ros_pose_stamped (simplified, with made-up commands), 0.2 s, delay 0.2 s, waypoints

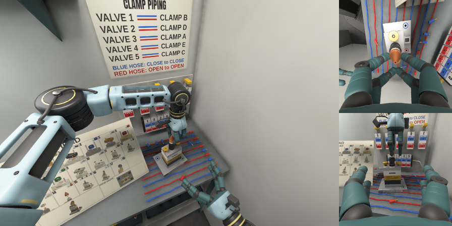R 357 -66 1011, 77 64 7, 64 -77 0, 112, tips 19 -66 131, 19 66 131, -19 66 131, -19 -66 131. L 489 40 1049, 0 0 -100, 82 57 0, 18, tips 19 17 130, 19 -18 130, -19 -3 131, -19 7 130. Base. Camera 139 12 1468, 77 13 -62, 16 -99 0
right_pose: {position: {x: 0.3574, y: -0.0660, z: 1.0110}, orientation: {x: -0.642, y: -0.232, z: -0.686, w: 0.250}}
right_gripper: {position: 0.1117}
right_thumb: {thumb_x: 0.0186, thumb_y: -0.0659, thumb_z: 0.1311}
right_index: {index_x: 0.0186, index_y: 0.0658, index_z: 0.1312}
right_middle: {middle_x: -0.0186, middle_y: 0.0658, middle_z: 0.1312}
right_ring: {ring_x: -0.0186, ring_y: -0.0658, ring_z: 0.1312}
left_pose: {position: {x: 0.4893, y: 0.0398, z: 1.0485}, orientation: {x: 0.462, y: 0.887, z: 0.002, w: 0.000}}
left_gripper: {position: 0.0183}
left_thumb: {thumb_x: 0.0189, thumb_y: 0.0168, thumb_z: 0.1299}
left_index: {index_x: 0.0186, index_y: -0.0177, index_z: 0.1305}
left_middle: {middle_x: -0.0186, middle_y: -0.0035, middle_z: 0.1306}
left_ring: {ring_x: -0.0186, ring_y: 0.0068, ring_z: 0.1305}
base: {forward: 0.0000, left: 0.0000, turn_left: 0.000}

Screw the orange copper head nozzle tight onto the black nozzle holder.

right_pose: {position: {x: 0.3573, y: -0.0657, z: 1.0111}, orientation: {x: -0.639, y: -0.236, z: -0.688, w: 0.250}}
right_thumb: {thumb_x: 0.0186, thumb_y: -0.0658, thumb_z: 0.1312}
right_index: {index_x: 0.0186, index_y: 0.0657, index_z: 0.1312}
right_middle: {middle_x: -0.0186, middle_y: 0.0657, middle_z: 0.1312}
right_ring: {ring_x: -0.0186, ring_y: -0.0657, ring_z: 0.1312}
left_pose: {position: {x: 0.4795, y: 0.0373, z: 1.0490}, orientation: {x: 0.683, y: 0.730, z: 0.003, w: 0.000}}
left_gripper: {position: 0.0039}
left_thumb: {thumb_x: 0.0190, thumb_y: 0.0037, thumb_z: 0.1248}
left_index: {index_x: 0.0186, index_y: 0.0048, index_z: 0.1200}
left_middle: {middle_x: -0.0186, middle_y: 0.0188, middle_z: 0.1171}
left_ring: {ring_x: -0.0186, ring_y: -0.0147, ring_z: 0.1180}
base: {forward: -0.0001, left: -0.0005, turn_left: -0.001}
